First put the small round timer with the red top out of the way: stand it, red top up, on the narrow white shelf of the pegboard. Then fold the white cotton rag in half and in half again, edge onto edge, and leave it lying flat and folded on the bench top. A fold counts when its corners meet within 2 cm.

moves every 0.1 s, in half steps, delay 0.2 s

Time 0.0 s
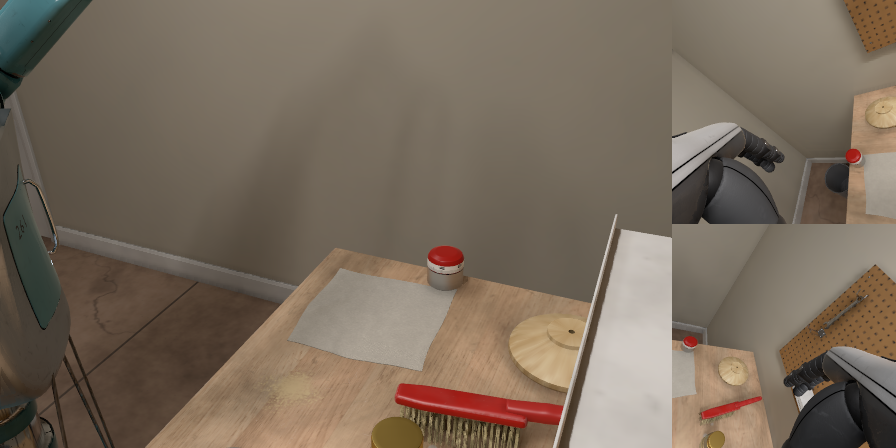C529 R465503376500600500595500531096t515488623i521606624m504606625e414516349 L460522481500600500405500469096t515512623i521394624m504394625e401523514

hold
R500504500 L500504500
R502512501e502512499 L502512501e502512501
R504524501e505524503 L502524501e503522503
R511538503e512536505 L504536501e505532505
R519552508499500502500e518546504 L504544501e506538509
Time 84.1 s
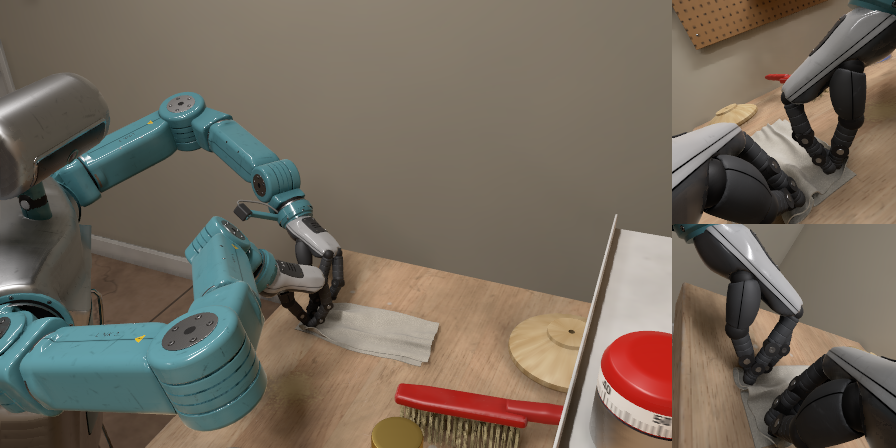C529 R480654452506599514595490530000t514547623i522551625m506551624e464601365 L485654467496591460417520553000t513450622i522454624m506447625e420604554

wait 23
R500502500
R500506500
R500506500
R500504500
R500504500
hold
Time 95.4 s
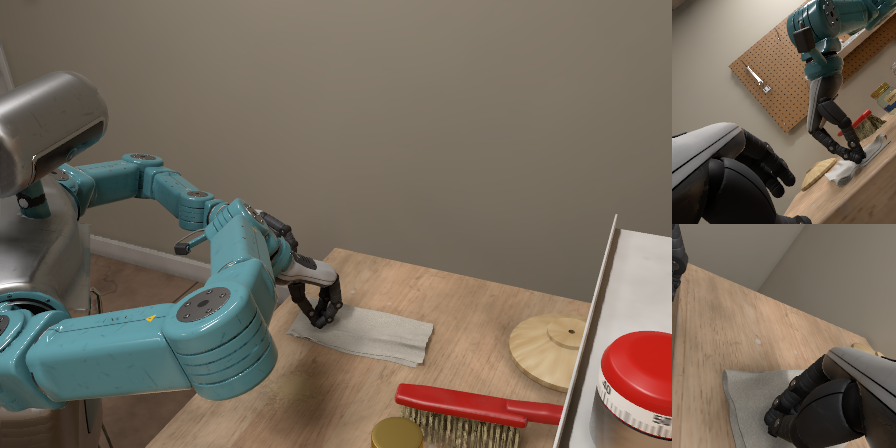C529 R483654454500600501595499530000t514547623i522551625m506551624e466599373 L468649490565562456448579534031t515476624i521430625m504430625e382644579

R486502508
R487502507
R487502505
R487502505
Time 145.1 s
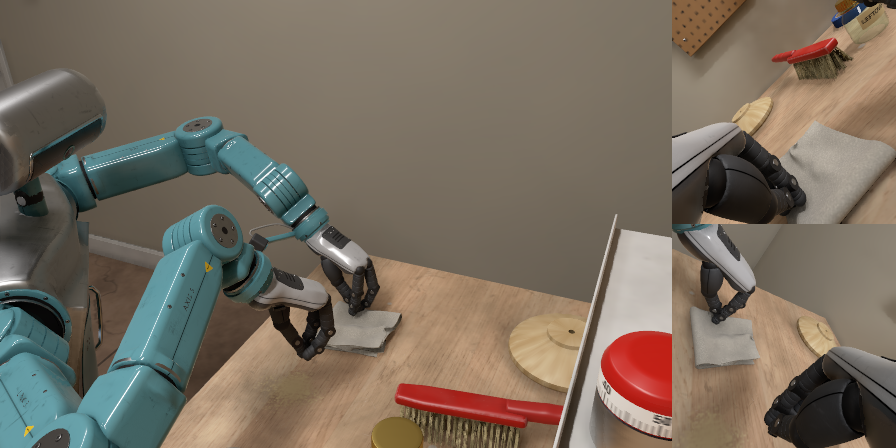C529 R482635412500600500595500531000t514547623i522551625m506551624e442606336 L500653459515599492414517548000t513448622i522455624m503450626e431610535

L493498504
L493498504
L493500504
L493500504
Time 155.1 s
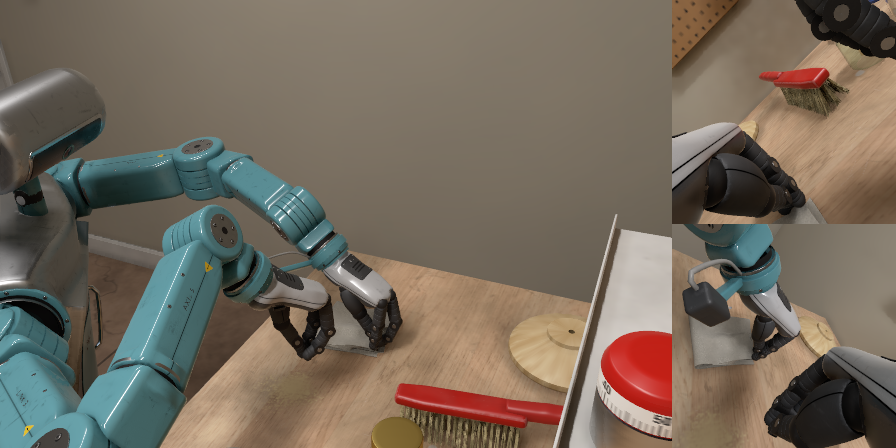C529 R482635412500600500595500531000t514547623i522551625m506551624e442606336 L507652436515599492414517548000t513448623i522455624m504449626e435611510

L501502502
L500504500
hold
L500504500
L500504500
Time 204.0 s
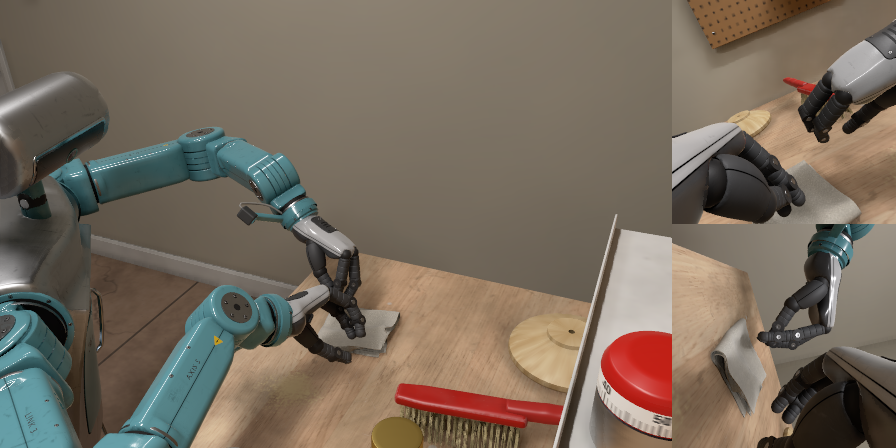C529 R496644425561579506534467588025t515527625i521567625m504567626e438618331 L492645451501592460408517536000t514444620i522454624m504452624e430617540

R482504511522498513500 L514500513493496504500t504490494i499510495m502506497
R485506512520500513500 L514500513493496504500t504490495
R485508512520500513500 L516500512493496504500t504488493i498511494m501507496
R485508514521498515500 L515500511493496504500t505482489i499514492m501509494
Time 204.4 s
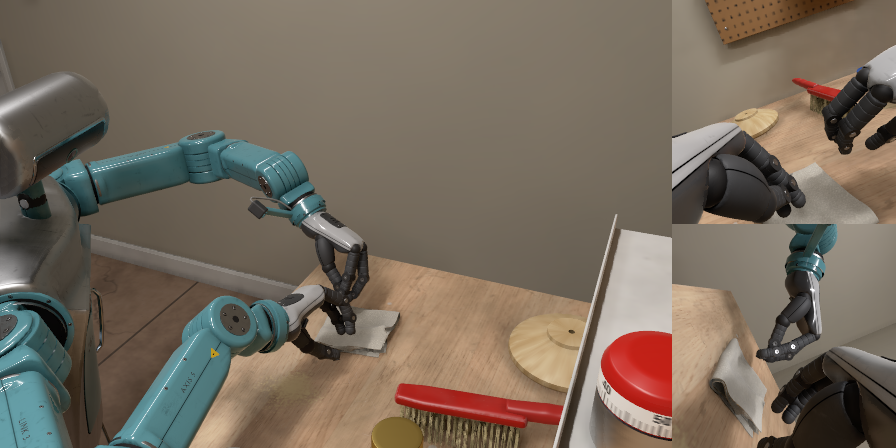C529 R493644427553582520537457582025t515527625i521567625m504567626e435619329 L495644454500589455407516533000t514443619i521455623m504452624e429619541

R485510514521498515500 L513502509492496502500t505481488i499514492
R487512514520500513500 L513506511492496502500m501509495
R487512514520500513500 L515510511493496504500
R488512516520500511500 L514512507495496503500t506484491i498513493m502508496
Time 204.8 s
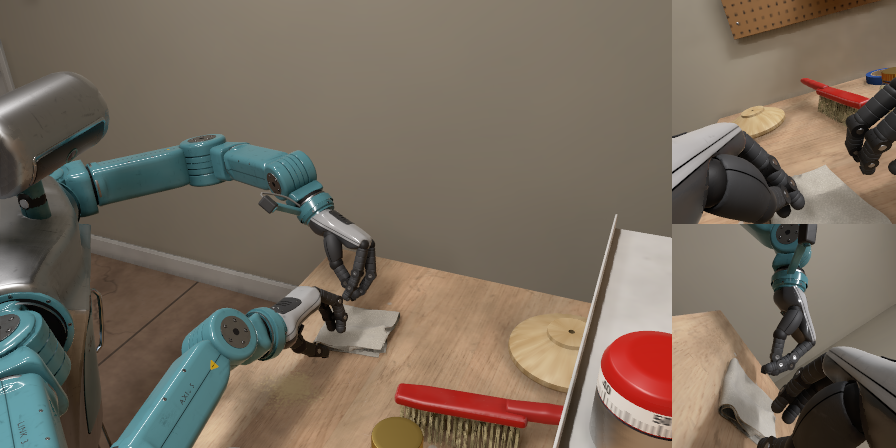C529 R489646431544584532541449576025t515527625i521567625m504567626e433620329 L498644456499587450406516529000t513443619i521457622m503452624e429621542

R489510515517500510500 L512516505494496502500t506486492i498511494m503507496
R491508513513500509500 L510514506t505488494i499510495m503506497
R492506508510500508500 L508512506498498501500i498510495
Lt504483490i498514493m500508495
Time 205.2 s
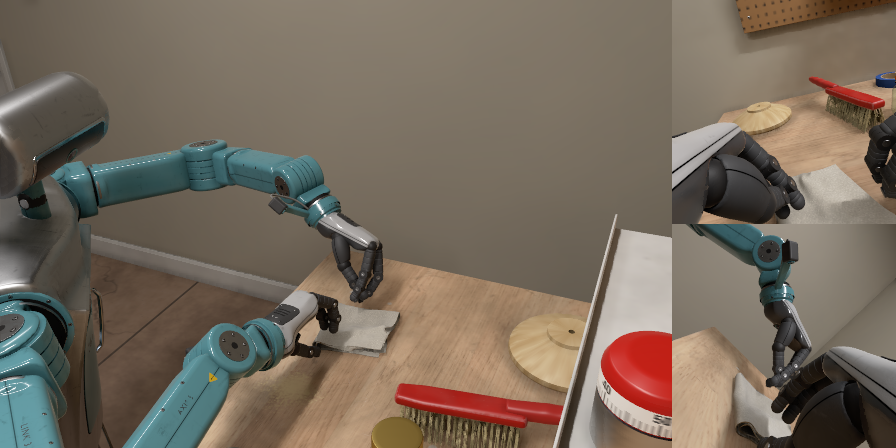C529 R486648434537582544546443568025t515527625i521567625m504567626e433621328 L501647457499584446405515526000t513443619i521457622m503452624e429624542

Li498513493
Lt504487493i498511494m501507496
Lt505493497i499508496m502504498
R500500500 Lt505491496i499509496
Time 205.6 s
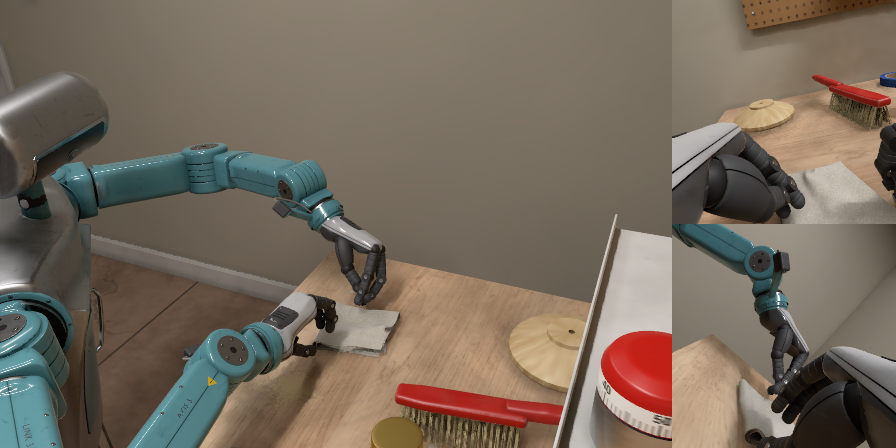C529 R485649436534581548548441565025t515527625i521567625m504567626e433622328 L502648458499584445404515525000t513443619i521456623m502453624e429625542

Lt504489494i498510495m501506497
Lt503493496i498509495m501505497
Lt504495497i500508496m501504497
Lt505489494i499511494m501506496
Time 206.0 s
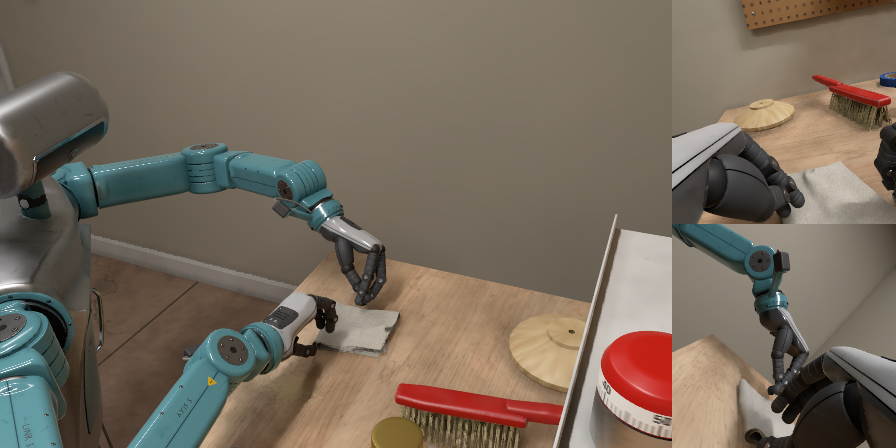C529 R485649436534581547548441565025t515527625i521567625m504567626e433622328 L502648458499584445404515525000t513443619i520455624m503452624e429625542

Lt506482489i499514492m502508495
Lt505483490i497513493
Lt505483489i497514492m501508495
Lt504480487i497516491m499509495
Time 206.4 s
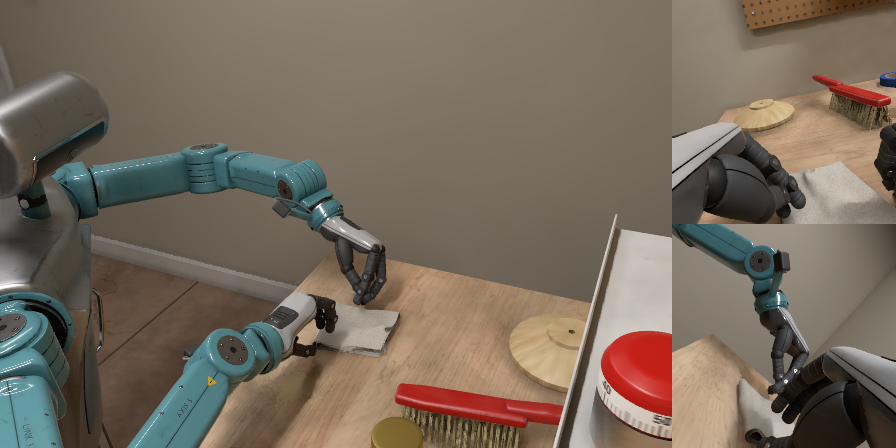C529 R485649436534581547548441565025t515527625i521567625m504567626e433622328 L502648458499584445404515525000t514442618i521457622m504452624e429625542

L499506498m499505498
L499514496
L499518496m500505498
L499516498t506491496i499508496m501502500
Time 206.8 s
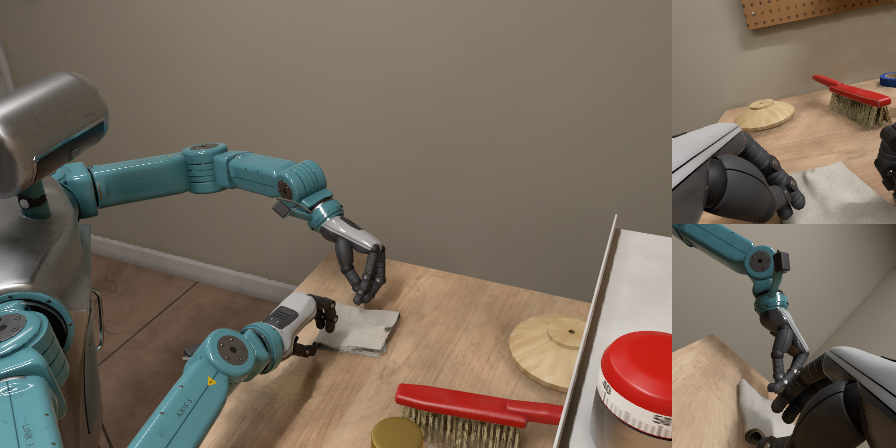C529 R485649436534581547548441565025t515527625i521567625m504567626e433622328 L502649458499584445404515525000t514443619i521457622m505456621e429625542

L499514498
L500510500t507479489i497519489m502509497
L500508500t507478489
L500506500t507478488
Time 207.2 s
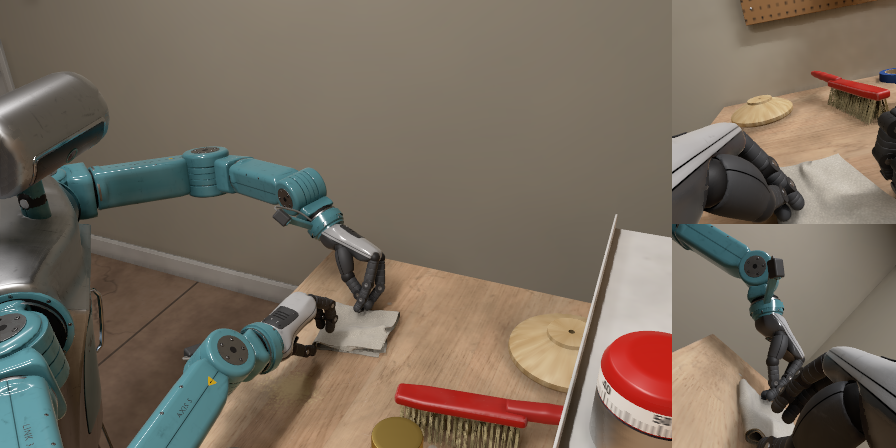C529 R485649436534581547548441565025t515527625i521567625m504567626e433622328 L502652458499584445404515525000t512441618i520457623m504457622e429627542

Lt507477487
L500504500t507477486
L500506500
hold
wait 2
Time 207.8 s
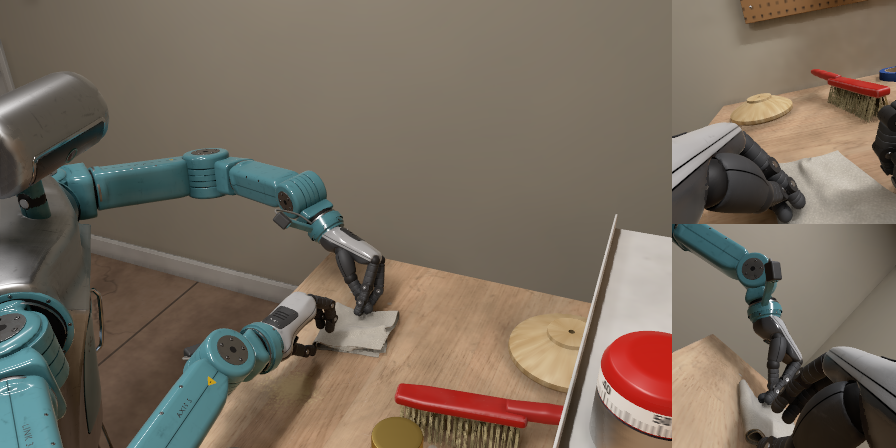C529 R485649436534581547548441565025t515527625i521567625m504567626e433622328 L502653458499584445404515525000t512441620i521456623m504457623e429628542

hold
L500504500
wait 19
R501502502
R501504504497500503500
R503504503495500503500
R503502505493498504500
R504502507491498506500
R503504510491500506500
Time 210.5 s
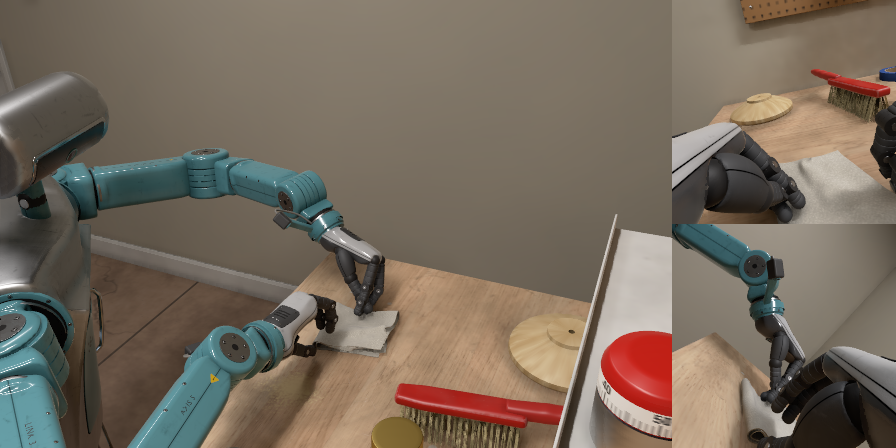C529 R485650436533582546549443567025t515527625i521567625m504567626e434622329 L502653458499584445404515525000t512441620i521456623m504458623e429628542

R502504508491500506500
R502502506493500504500
R502502501497500503500
R502504499e502492501
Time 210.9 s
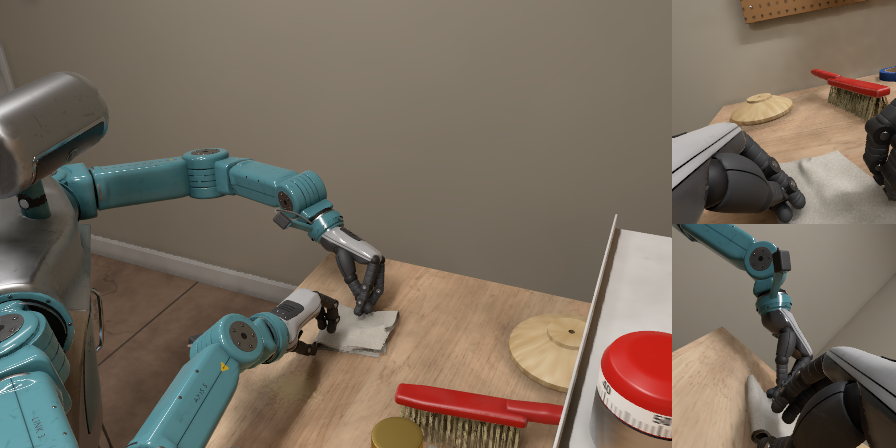C529 R485651438529587541551450570025t515527625i521567625m504567626e438620331 L502653458499584445404515525000t512441620i521456623m504457623e429628542

R502506499
R501506502
hold
R500504500
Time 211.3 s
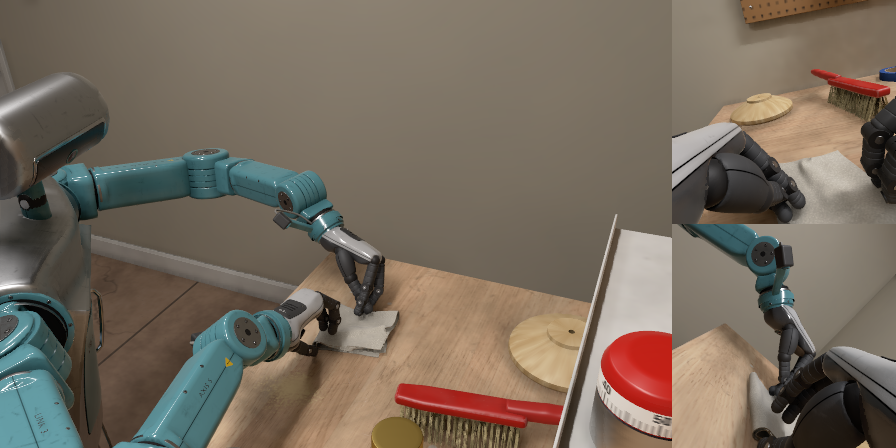C529 R486651438528587539551452571025t515527625i521567625m504567626e439619332 L502653458499584445404515525000t512441620i521456623m504458623e429628542

R500504500
R500504500
R500500500
hold
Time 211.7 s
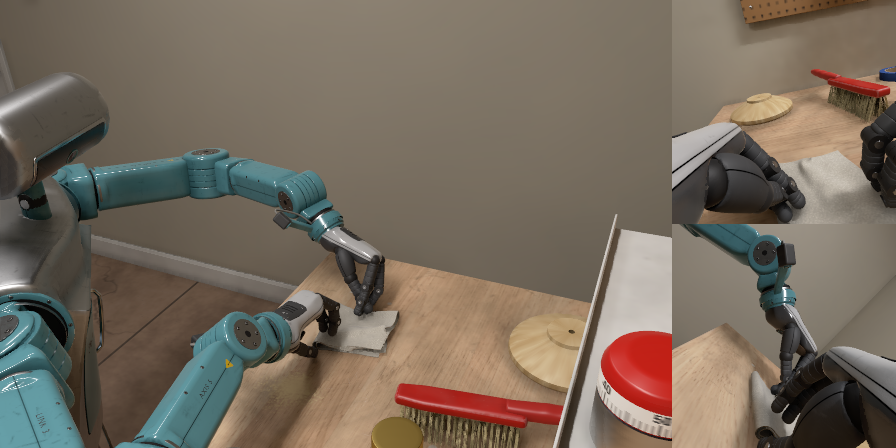C529 R485652438528588540551452571024t515527624i521567625m504567626e439619332 L502653458499584445404515525000t512441620i521456623m504457623e429628542

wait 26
R502500501
R505500505
R506498507499502498500
R506498507
R504498507
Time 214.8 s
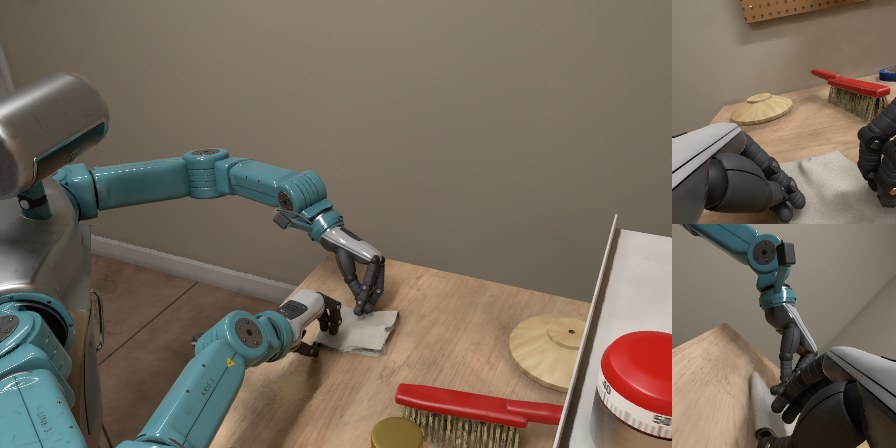C529 R486652439528588539551452571025t515527625i521567625m504567626e439619332 L502653458499584445404515525000t512441620i521456623m504458623e429628542

R506500507502500499500
R503500505505500497500
R501498502509500494500
R499496498513500493500
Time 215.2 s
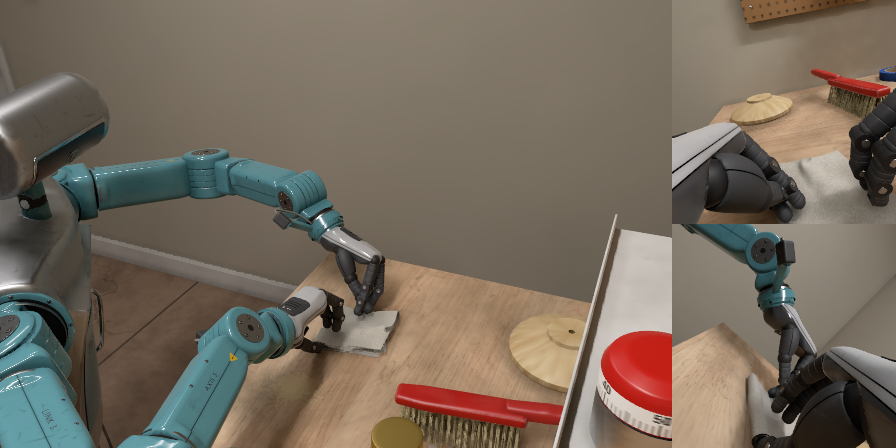C529 R487652440529587540551450570025t515527625i521567625m504567626e441619333 L502653458499584445404515525000t512441620i521456623m504458623e429628542

R499496496514500490500
R497496497514500490500
R498496499512500491500
R498496501511500493500
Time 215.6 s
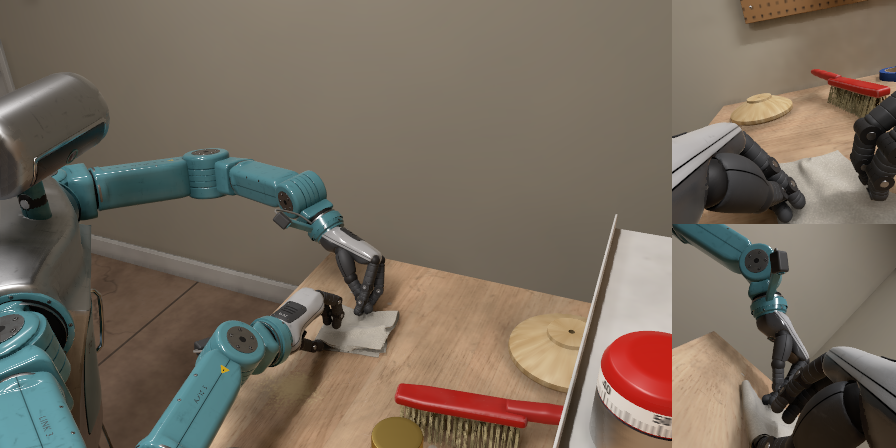C529 R487650440535581547548441565025t515527625i521567625m504567626e439621332 L502653458499584445404515525000t512441620i521456623m504458623e429628542

R501496502509500494500
R501496502507500494500
R500498500
hold
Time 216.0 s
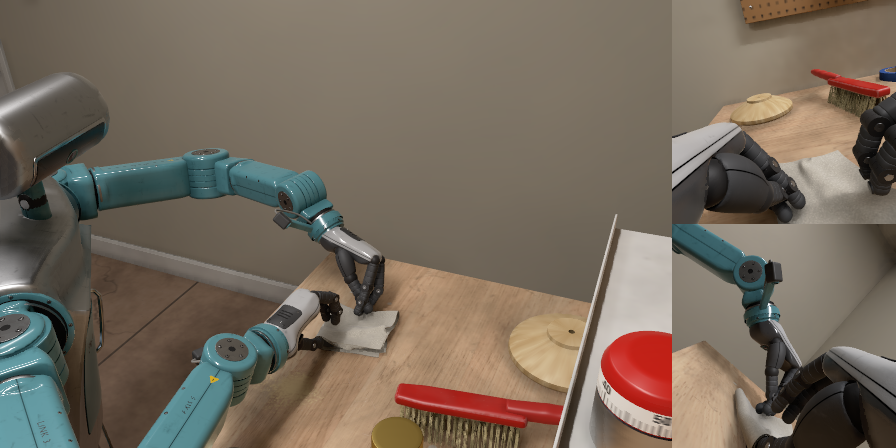C529 R487649440539575553544434561025t515527625i521567625m504567626e437623331 L502653458499584445404515525000t512441620i521456623m504458623e429628542

hold
hold
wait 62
R502500501502500499500
R503498503
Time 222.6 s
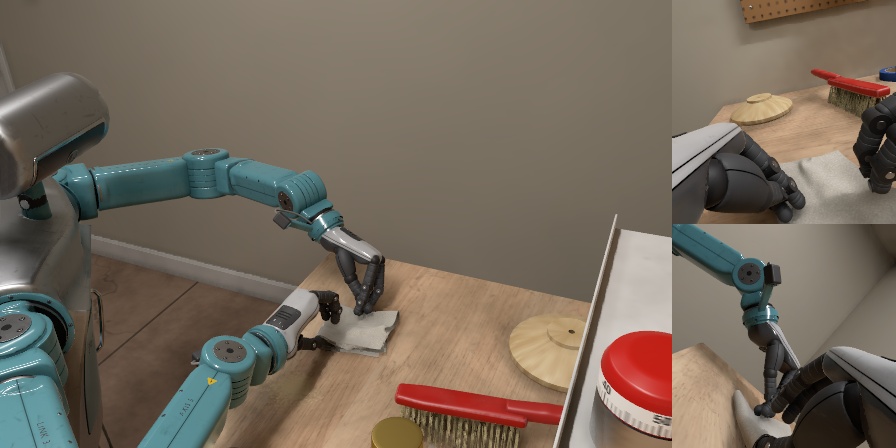C529 R487649440540575554544433560025t515527625i521567625m504567626e437623330 L502653458499584445404515525000t512441620i521457623m504458623e429628542

R505498503502500499500
R505500503
R505502503502500499500
R507500504
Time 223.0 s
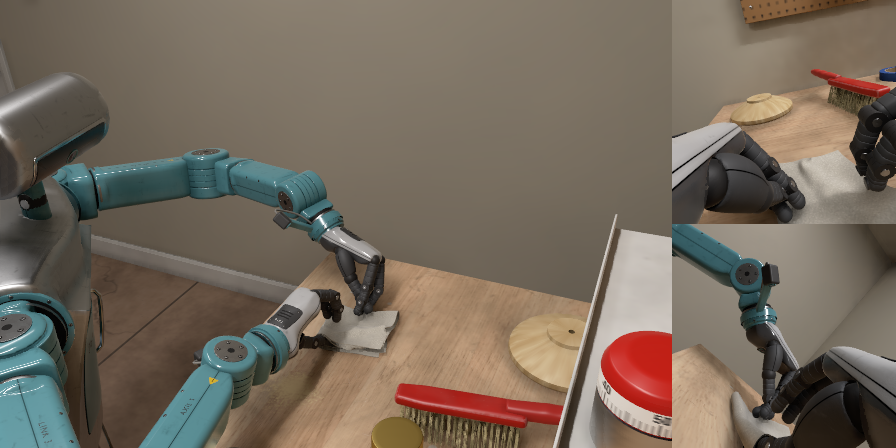C529 R488649441540574554544432559025t515527625i521567625m504567626e437623331 L502653458499584445404515525000t512441620i521457623m504458623e429628542

hold
hold
hold
hold
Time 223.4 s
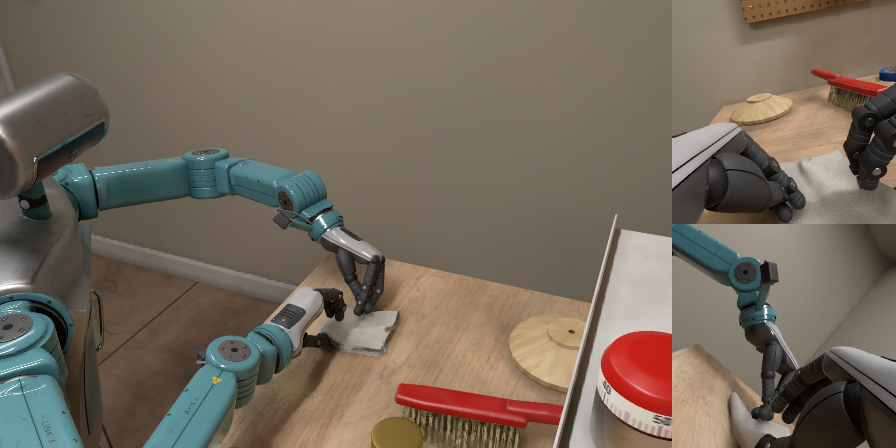C529 R489649441540573555543432559025t515527625i521567625m504567626e438624331 L502653458499584445404515525000t512441620i521457623m504458623e429628542

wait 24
R502502501
R503504505
R504504507
R502502508
R502502506
R503502505
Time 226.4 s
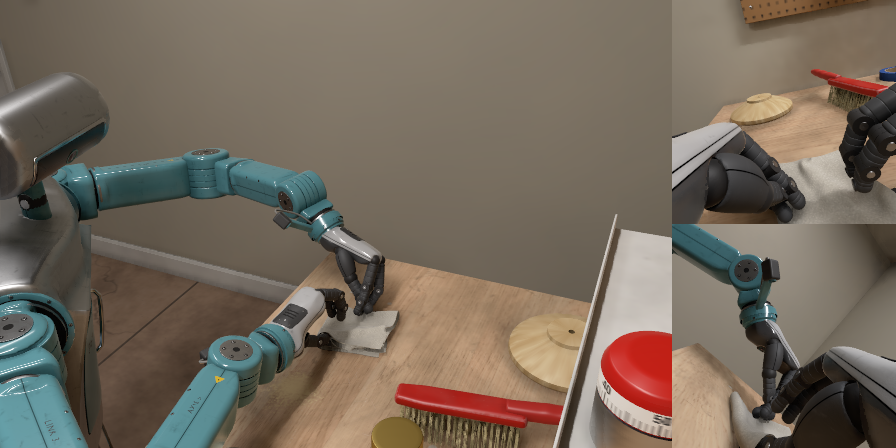C529 R489649442540573555544432559025t515527625i521567625m504567626e439624332 L502653458499584445404515525000t512441620i521457623m504458623e429628542

R505502505
hold
hold
hold
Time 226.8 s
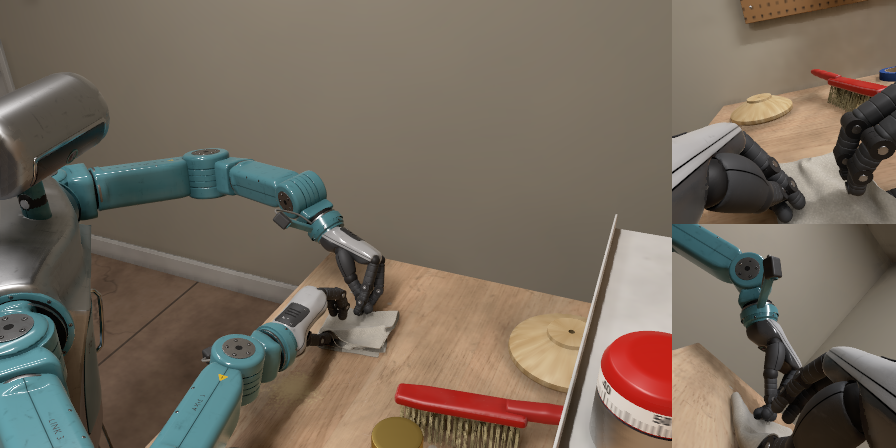C529 R490650443540573555543432559025t515527625i521567625m504567626e440624333 L502653458499584445404515525000t512441620i521457623m504458623e429628542

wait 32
R504500499500498500500
R510500497498496501500
R514502496498494501500
R512502497
R512502497499496502500
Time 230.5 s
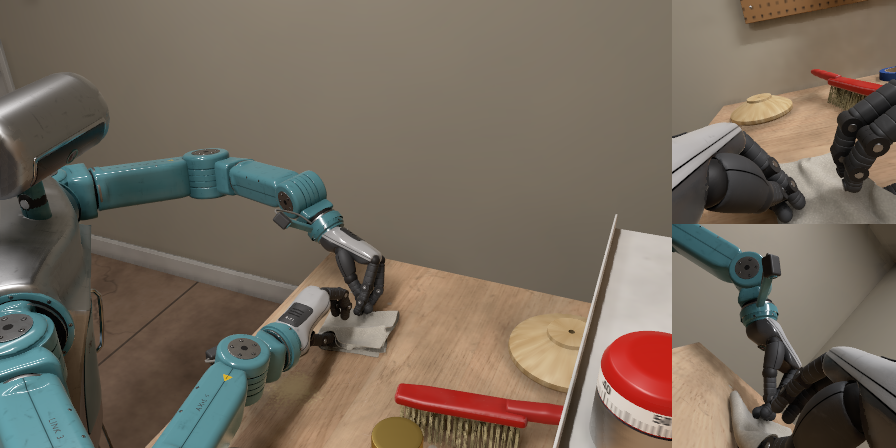C529 R491650443539574555542432560025t515527625i521567625m504567626e441624333 L502653458499584445404515525000t512441620i521457623m504458623e429628542

R512500499497496503500
R512498499498496501500
hold
hold
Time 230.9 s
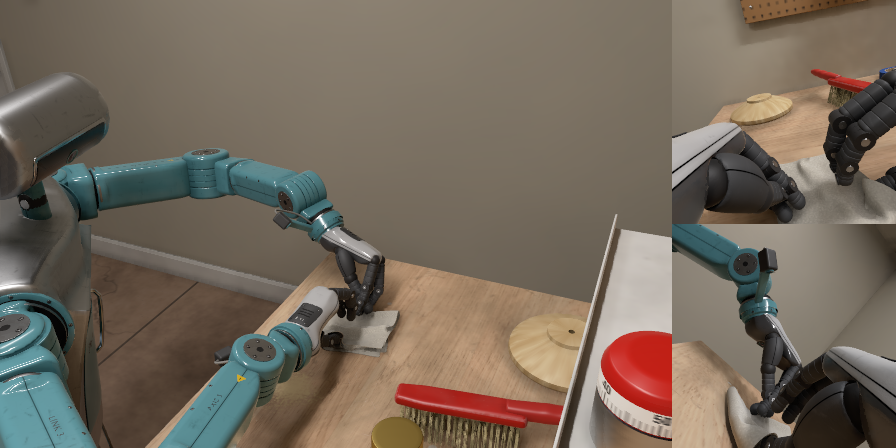C529 R494650443536575555541434563025t515527625i521567625m504567626e441623333 L502653458499584445404515525000t512441620i521457623m504458623e429628542

hold
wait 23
R496502501500502500500
R490502501
R485500500502502499500
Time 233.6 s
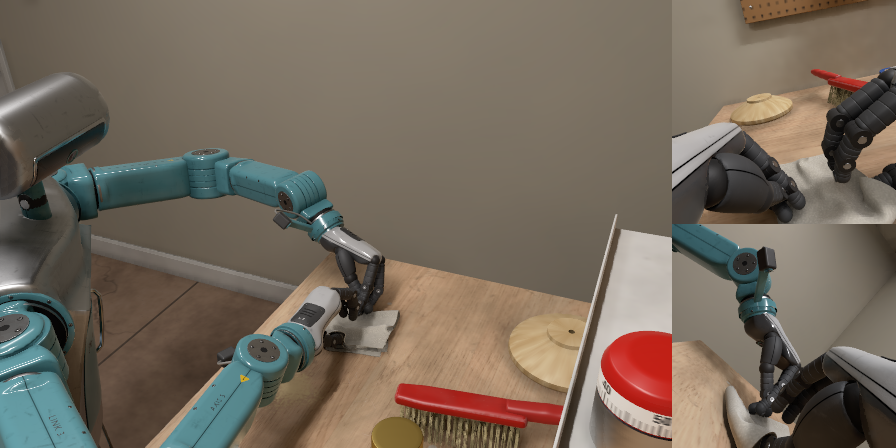C529 R494650443536575556541434563025t515527625i521567625m504567626e441623333 L502653458499584445404515525000t512441620i521457623m504458623e429628542

R487500499
R487500499
R487500499
R489500497498500501500
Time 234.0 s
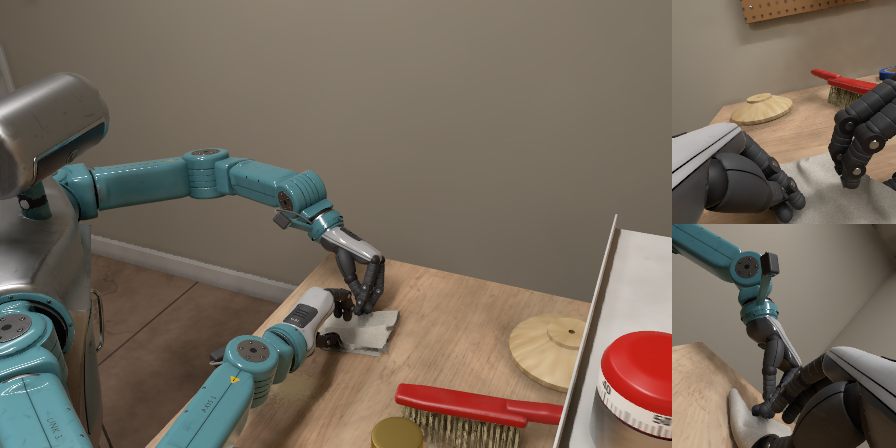C529 R492650443537574556541433562025t515527625i521567625m504567626e440623333 L502653458499584445404515525000t512441620i521457623m504458623e429628542

R489500497
R489500497497500503500
R490500494
R492500492497500503500
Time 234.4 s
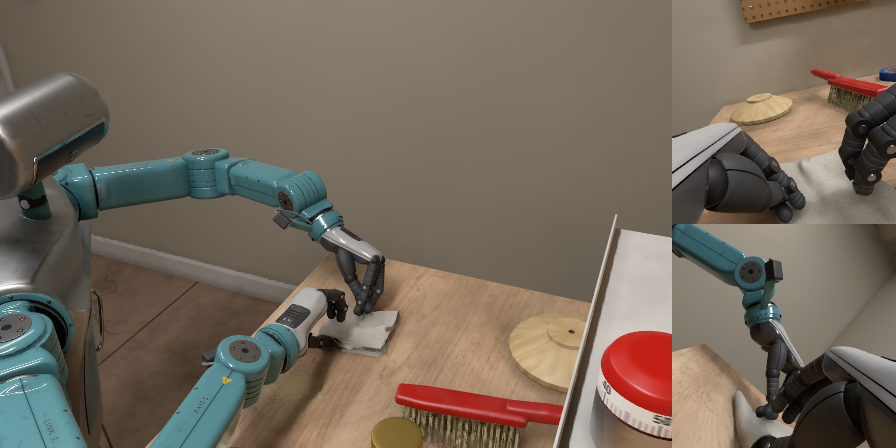C529 R489650442537575555541434562025t515527625i521567625m504567626e439623332 L502653458499584445404515525000t512441620i521457623m504458623e429628542

R494502491495500503500
R496502491493500504500
R497502490493500504500
R497502488493500504500
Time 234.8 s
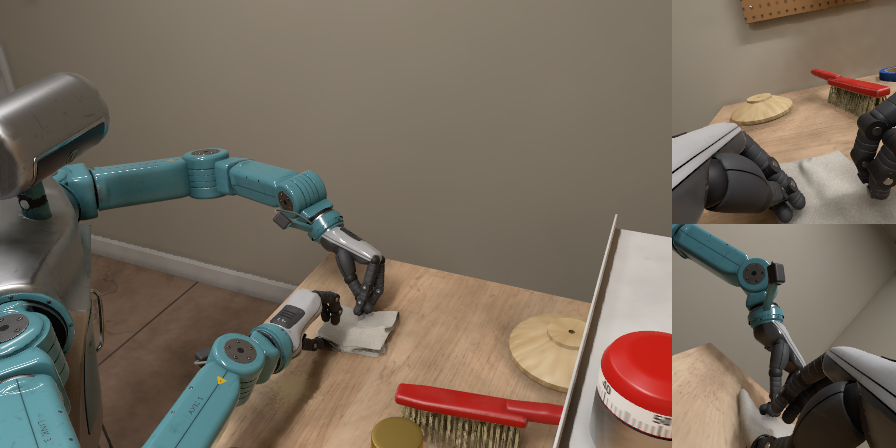C529 R487650440536577553543436564025t515527625i521567625m504567626e437622331 L502653458499584445404515525000t512441620i521457623m504458623e429628542

R497502490493500506500
R497502490493500506500
R499500490495500503500
R498500494497500503500
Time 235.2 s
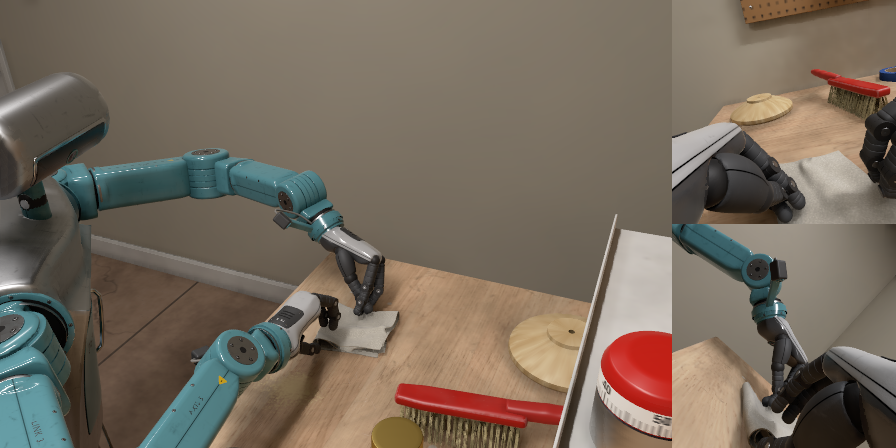C529 R486650438533581549545441567025t515527625i521567625m504567626e436622330 L502653458499584445404515525000t512441620i521457623m504458623e429628542

R499500498
hold
hold
hold
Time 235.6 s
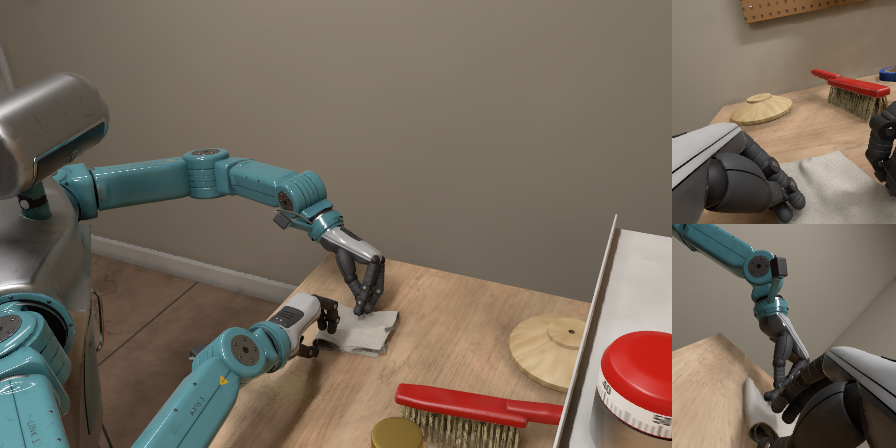C529 R486650437531583547546444569025t515527625i521567625m504567626e435621329 L502653458499584445404515525000t512441620i521457623m504458623e429628542

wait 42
R505500497
R509498494499502498500
R511498493501502498500
R509498496
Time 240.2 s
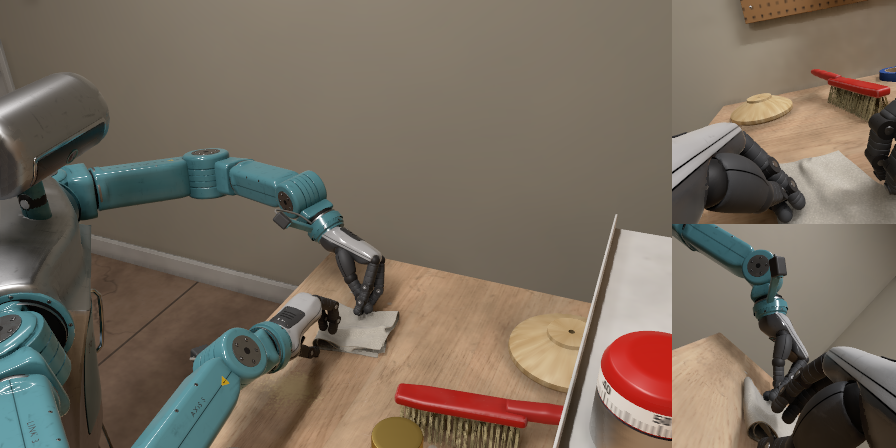C529 R486650436531583547546444569025t515527625i521567625m504567626e435621329 L502653458499584445404515525000t512441620i521457623m504458623e429628542

R509500496
R509498496502502499500
R509498494
R509500494
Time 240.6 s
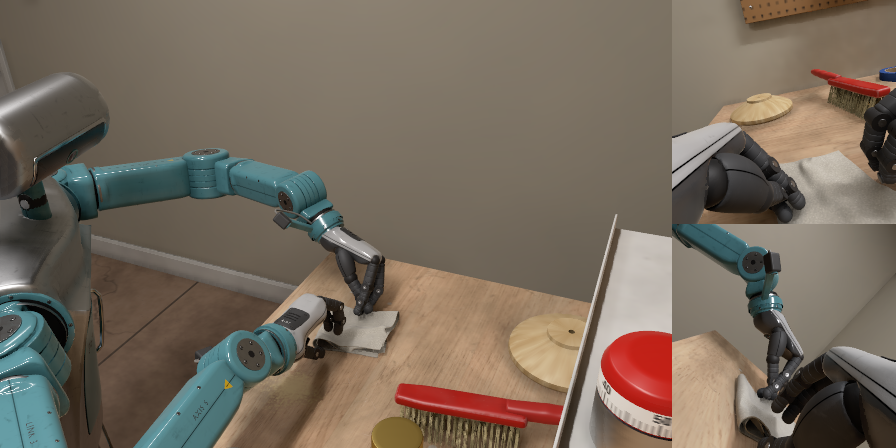C529 R488650435532582547546443568025t515527625i521567625m504567626e434621329 L502653458499584445404515525000t512441620i521457623m504458623e429628542

R511500495
R511500495501502498500
R509498496
R509498496
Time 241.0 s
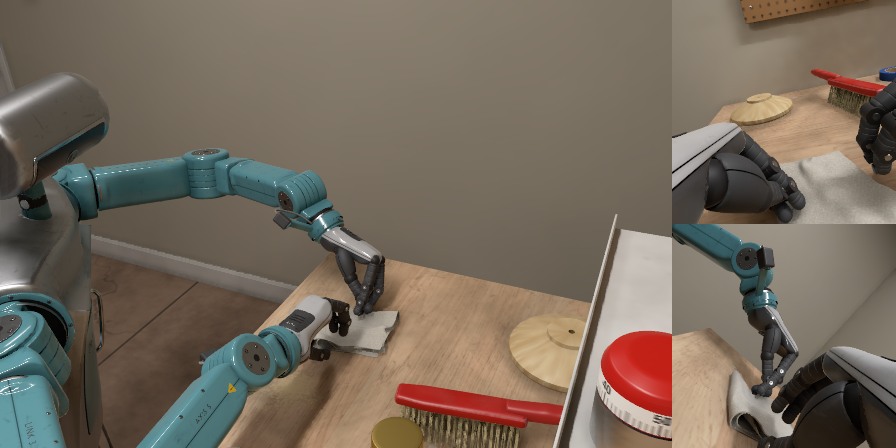C529 R490650434533582547547442567025t515527625i521567625m504567626e434621329 L502653458499584445404515525000t512441620i521457623m504458623e429628542

R511498495502500499500
R511500495
R511500493502502499500
R511500495
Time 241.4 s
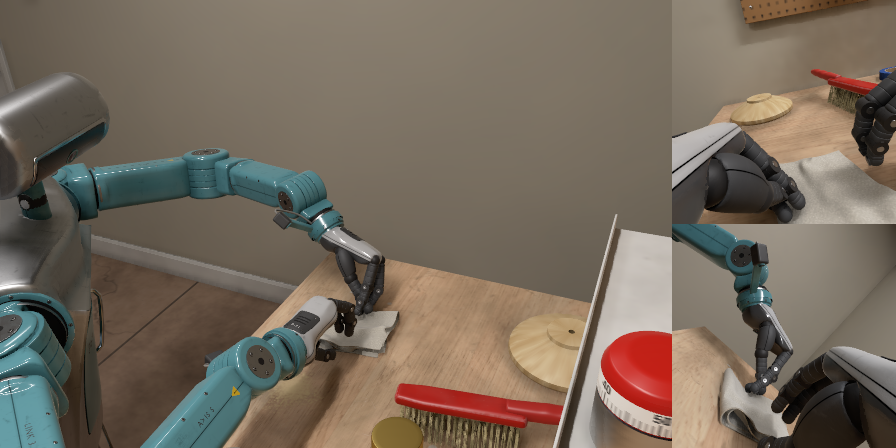C529 R492649433534581548547441566025t515527625i521567625m504567626e434622329 L502653458499584445404515525000t512441620i521457623m504458623e429628542

R511500495
R511500495502500499500
R511500495
R511502495501502498500
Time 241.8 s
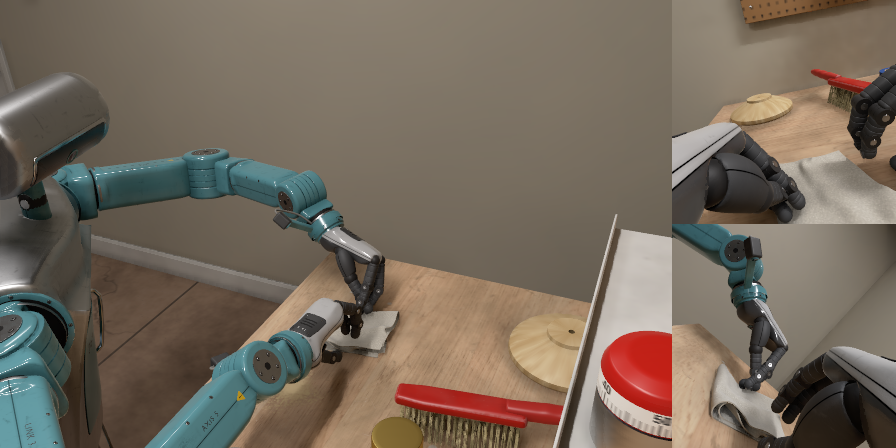C529 R495649432535580548547440565025t515527625i521567625m504567626e433622329 L502653458499584445404515525000t512441620i521457623m504458623e429628542

R512502497
R511500495
R511500495
R511500495
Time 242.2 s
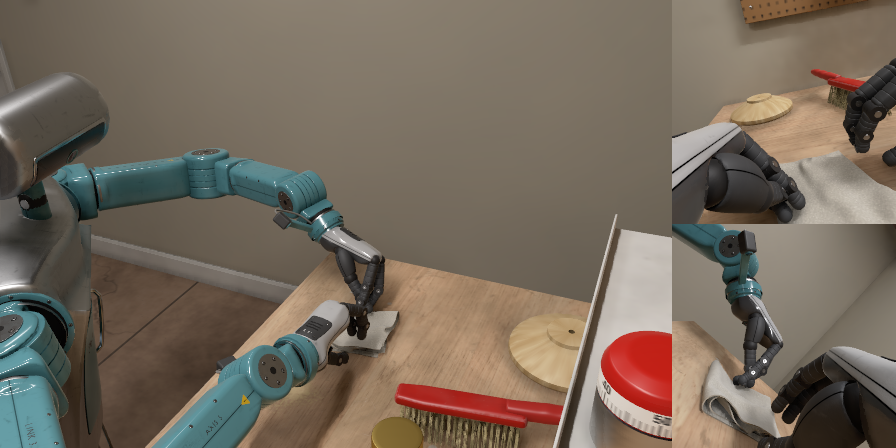C529 R497649431536579549547439564025t515527625i521567625m504567626e434622329 L502653458499584445404515525000t512441620i521457623m504458623e429628542

R512502497502500499500
R512502497
R512502497502502499500
R512500499
